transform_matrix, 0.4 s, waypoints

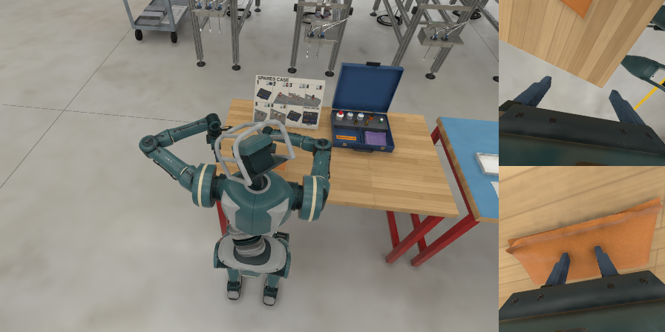R 471 2 14, -1 0 -100, -3 -100 0, 48. L 361 247 167, 0 0 -100, -97 -26 0, 110. Base. Camera -573 -59 1272, 61 9 -79, 14 -99 0
right matrix: 0.999 -0.034 -0.007 0.471 -0.034 -0.999 0.003 0.002 -0.007 -0.003 -1.000 0.014; gripper: 0.048
left matrix: 0.258 -0.966 -0.001 0.361 -0.966 -0.258 0.001 0.247 -0.001 0.001 -1.000 0.167; gripper: 0.110
base: 0.000 0.000 0.000

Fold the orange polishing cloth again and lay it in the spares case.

right matrix: 0.999 -0.034 -0.006 0.471 -0.034 -0.999 0.004 0.002 -0.007 -0.003 -1.000 0.012; gripper: 0.044
